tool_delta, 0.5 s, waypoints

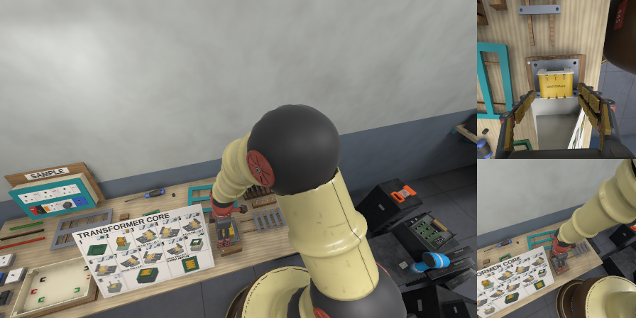R -74 820 316, -10 99 -4, 26 -1 -97, 96. Base. Camera 1671, 0 75 66, 100 0 0

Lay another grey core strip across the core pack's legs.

R501501506500500500496 B500500500
